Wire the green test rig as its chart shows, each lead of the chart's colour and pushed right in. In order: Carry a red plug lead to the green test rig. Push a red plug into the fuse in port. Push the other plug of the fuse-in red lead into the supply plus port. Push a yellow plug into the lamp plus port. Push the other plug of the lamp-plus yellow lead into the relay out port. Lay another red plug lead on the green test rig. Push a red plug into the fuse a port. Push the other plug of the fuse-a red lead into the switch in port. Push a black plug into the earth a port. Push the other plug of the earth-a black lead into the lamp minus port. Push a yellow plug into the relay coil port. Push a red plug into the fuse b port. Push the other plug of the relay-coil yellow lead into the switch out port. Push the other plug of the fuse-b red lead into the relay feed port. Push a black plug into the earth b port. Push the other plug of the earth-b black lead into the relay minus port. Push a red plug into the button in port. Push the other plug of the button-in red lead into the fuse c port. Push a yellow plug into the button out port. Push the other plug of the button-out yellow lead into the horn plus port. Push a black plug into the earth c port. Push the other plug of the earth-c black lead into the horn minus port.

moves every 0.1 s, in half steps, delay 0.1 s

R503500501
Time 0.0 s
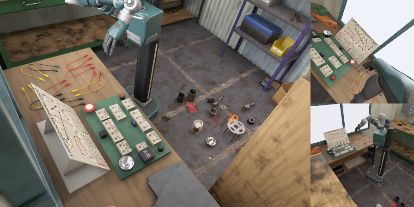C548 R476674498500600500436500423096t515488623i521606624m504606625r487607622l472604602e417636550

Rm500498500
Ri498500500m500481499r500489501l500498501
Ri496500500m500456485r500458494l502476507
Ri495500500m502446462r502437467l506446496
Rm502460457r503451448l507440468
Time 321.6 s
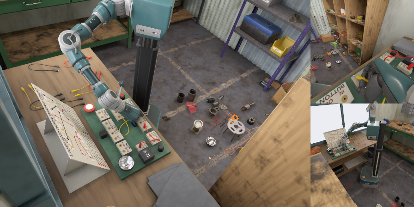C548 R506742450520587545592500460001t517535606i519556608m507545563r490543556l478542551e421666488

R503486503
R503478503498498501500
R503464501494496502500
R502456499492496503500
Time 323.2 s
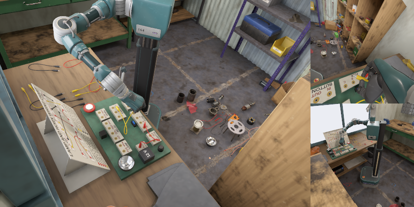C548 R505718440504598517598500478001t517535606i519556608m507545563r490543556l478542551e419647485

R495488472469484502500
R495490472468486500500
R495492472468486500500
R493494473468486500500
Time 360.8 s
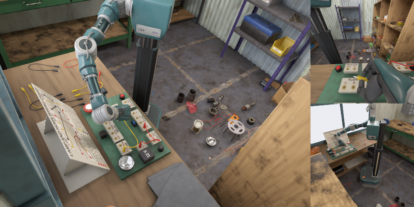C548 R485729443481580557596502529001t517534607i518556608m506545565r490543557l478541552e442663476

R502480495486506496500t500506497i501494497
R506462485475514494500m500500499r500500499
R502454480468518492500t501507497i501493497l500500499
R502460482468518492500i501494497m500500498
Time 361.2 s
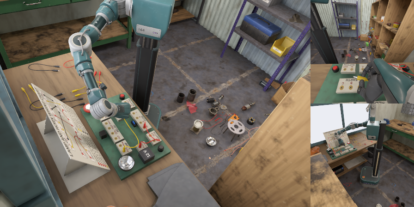C548 R486724441487586549597502523001t517535606i519556608m507545564r490543557l478541552e436661477

R504468482468518492500
R505474484468518494500r500501499
R505482484469518496500
R505486484468518500500
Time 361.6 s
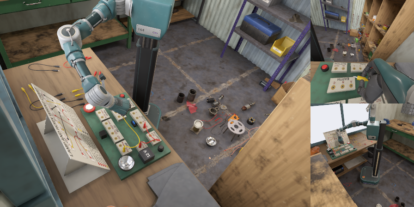C548 R486719436496596529599501511001t517535607i519556608m507545563r490543556l478541551e424656483

R503488484467516503500
R501488485465516503500
R499490485465516503500e464480525
R499490485467516503500
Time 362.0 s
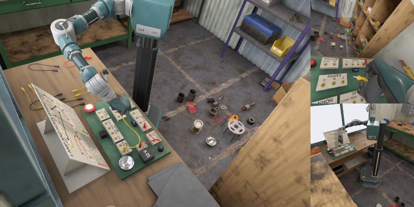C548 R486716432496600506600504498001t517535607i519556608m507545563r490543556l478541551e416653488

R501490483467516503500
R502490480467516503500
R501494483467516503500
R501496483467516503500
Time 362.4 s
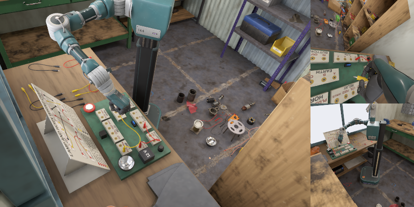C548 R486715427493598484599504486001t517535607i519556608m507545563r490543556l478541551e410649493

R499496484465516503500e486486513
R498496482465516503500
R500500481468516505500
R503504478468516505500
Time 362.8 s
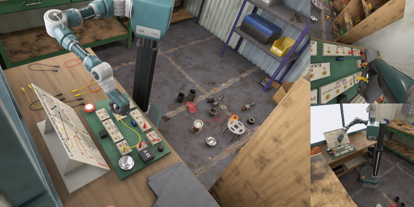C548 R485714421487591460596501472001t517535607i519556608m507545563r490543556l478541551e407647496

R502508474468518507500
R500510468467518509500
R498514465468518511500t501508496i502492496
R500516462468520511500t501509495i502491495
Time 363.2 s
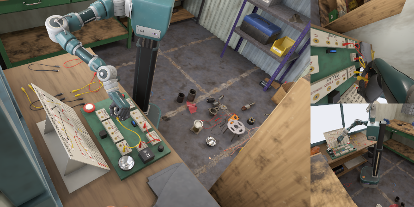C548 R484715415478581445592499462001t517535607i519556608m507545563r490543556l478541551e407654497

R499520466468520511500t502511494i502490494
R499524471468520511500t501512494i501489494
R501530478468520513500t502513493i502488493
R501536485470518512500e532566506
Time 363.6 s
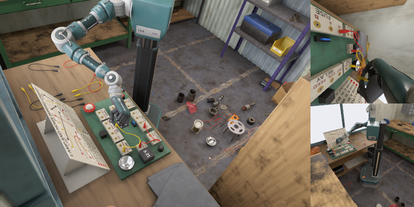C548 R483719408464566433586496450000t517535606i519555608m507545563r490543556l478541551e412668497

R502542493479512507500l500501500
R499544498
R500540500t501511494i502490494
R499528498499500503500t501507497i501494497
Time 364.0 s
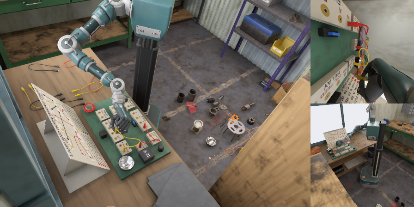C548 R483727406457556429583493444000t517535606i519555608m507545563r490543556l478542551e417679498

R502516499t501506497i501495497
hold
hold
hold
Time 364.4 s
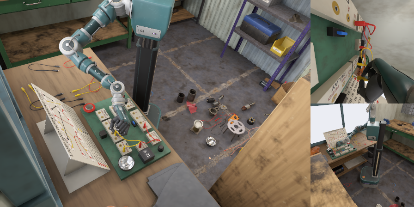C548 R483731406457556429583494444001t517535606i519556608m507545563r490543556l478542551e418682499

R503498501
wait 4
R502498499
hold
hold
hold
R503500503t501507497i501493497
R505504502498500501500i501493496
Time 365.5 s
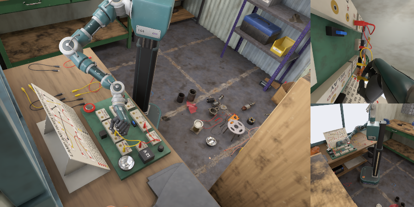C548 R483730406457556429583494444001t517535606i519556608m507545563r490543556l478542551e418682499

R507506502496500501500
R507508502
R505508502497500503500
R503508503
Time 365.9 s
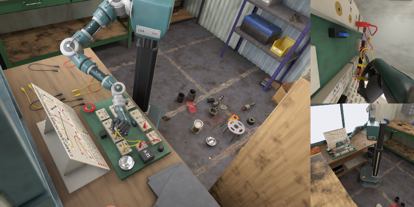C548 R483732406456554428583493444001t517535607i519556608m507545563r490543556l478542551e419683499

R504508505
R503508503
R501506504
R501504502
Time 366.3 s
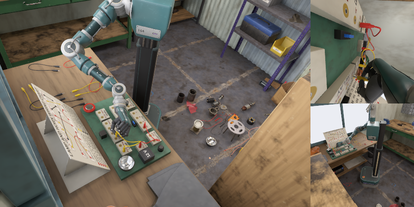C548 R484733406456553428583494445001t517535607i519556608m507545563r490543556l478542551e420685500

R501502502
R502502499
R503502501
hold
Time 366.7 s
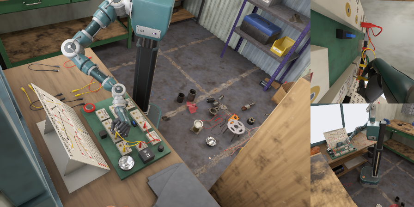C548 R483734406456553428583494445001t517535606i519556608m507545563r490543556l478542551e420685500

R503504501
R503506501t502509495i502492495
R503498501t502512494i502490494
Ri502489494
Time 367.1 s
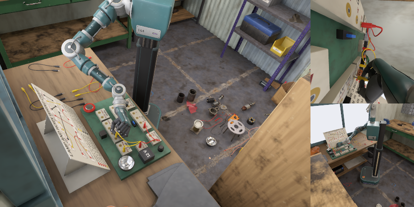C548 R484734406456553428583494445000t516535606i519556607m507545563r490543556l478542551e420685500

hold
hold
hold
hold
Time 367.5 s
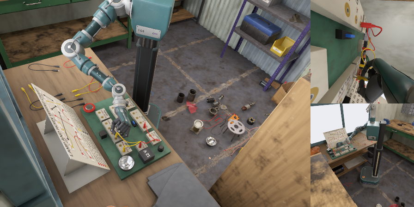C548 R484734406456553428583494445000t517535607i521556608m507545563r490543556l478542551e420685500

R501502502t502511494i500490494
R498502501t502507496i499493496
R498504501t502508496i499492496
Rt503510495i500491495
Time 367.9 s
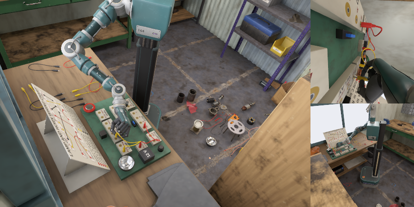C548 R483734406456553428583494445000t517535606i520556608m507545563r490543556l478542551e420685500

Rt503512494i502490494
Rt503513493i502488493
Rt503514492i499487491
Rt504516491i499486491
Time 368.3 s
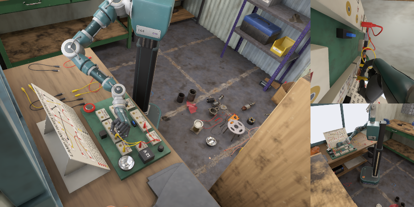C548 R483734406456553428583494445000t516535606i520555607m507545563r490543556l478542551e420685500

hold
hold
R503502501
hold
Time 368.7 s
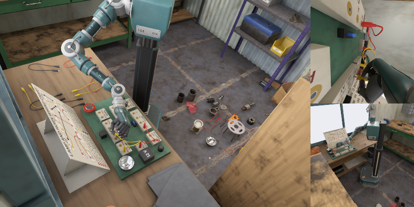C548 R483734406456553428583494445000t516535606i519555607m507545563r490543556l478542551e420685500

hold
hold
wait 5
R503504503
R503506503t505517491
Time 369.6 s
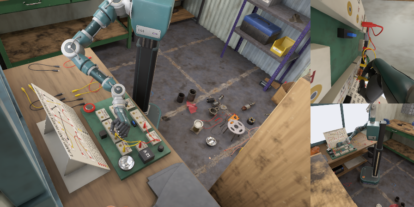C548 R483735406456553428583494445000t516535606i519555607m507545563r490543556l478542551e420685500

hold
R503506501
hold
hold
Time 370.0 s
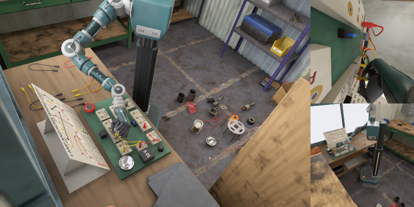C548 R483735406456553428583494445000t516535606i519555607m507545563r490543556l478542551e420685500

hold
hold
R503508501
R503510501
hold
